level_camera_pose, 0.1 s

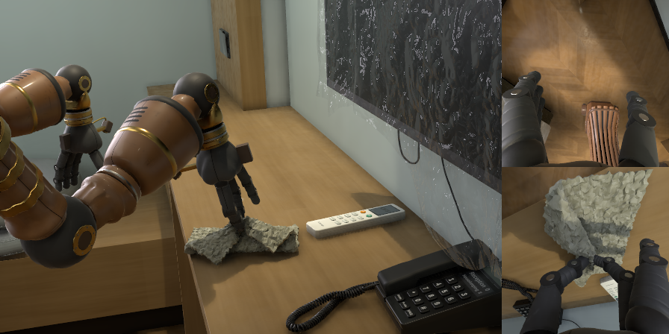R -52 462 1110, 23 97 -1, 9 -1 100, 2, tips 0 -3 144, 23 86 142, 0 16 146, -23 87 141. L -392 490 1427, 0 100 0, 83 0 -56, 126, tips 0 76 145, 23 -74 147, 0 -74 147, -23 -74 147. Camera 516, -2 31 95, 100 7 0
R487615528523597499509499600002t500500500i500500500m500500500r500500500 L402622607500600500583500444126t500500500i500500500m500500500r500500500

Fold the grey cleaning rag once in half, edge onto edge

R488619533524597500509498600000t500526483i500498501m500461476r500496502
